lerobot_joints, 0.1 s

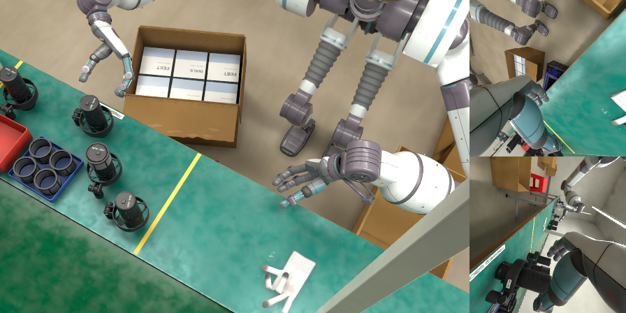R joints 13 53 45 108 -59 65 50, 606 -569 150, 93 11 -34, -9 99 5, 101, tips 21 -3 153, 30 118 155, 6 118 155. L joints 86 46 -46 131 77 -75 -119, 640 33 124, 73 -54 -43, 64 33 69, 89, tips 21 -3 153, 30 -113 155, 5 -113 155. Torso joints 279. Camera 1167 121 1438, -38 -18 -91, -48 88 3
{"right_j1.pos": 12.7, "right_j2.pos": 53.2, "right_j3.pos": 45.0, "right_j4.pos": 108.4, "right_j5.pos": -59.0, "right_j6.pos": 64.9, "right_j7.pos": 49.6, "right_grip.pos": 84, "right_thumb_x.pos": 20.9, "right_thumb_y.pos": -2.8, "right_thumb_z.pos": 152.9, "right_index_x.pos": 30.0, "right_index_y.pos": 118.1, "right_index_z.pos": 154.7, "right_middle_x.pos": 5.8, "right_middle_y.pos": 118.2, "right_middle_z.pos": 154.6, "left_j1.pos": 85.7, "left_j2.pos": 46.3, "left_j3.pos": -46.2, "left_j4.pos": 130.5, "left_j5.pos": 77.4, "left_j6.pos": -74.9, "left_j7.pos": -119.0, "left_grip.pos": 75, "left_thumb_x.pos": 21.3, "left_thumb_y.pos": -2.9, "left_thumb_z.pos": 153.4, "left_index_x.pos": 29.8, "left_index_y.pos": -112.8, "left_index_z.pos": 154.6, "left_middle_x.pos": 5.5, "left_middle_y.pos": -112.7, "left_middle_z.pos": 154.7, "t1.pos": 279.1}

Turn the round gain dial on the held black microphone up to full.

{"done": true}
